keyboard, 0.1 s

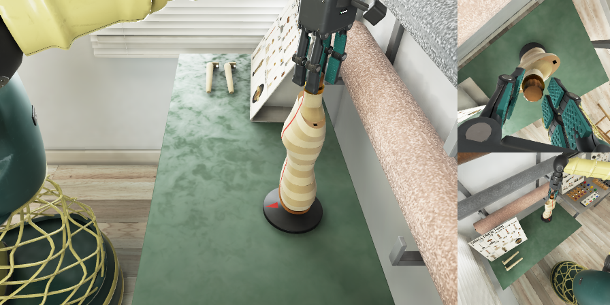R 154 335 587, -1 100 0, -78 0 -63, 39. Base. Camera 698, 0 66 75, 100 -1 0

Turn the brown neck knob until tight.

> a1 r1 q7
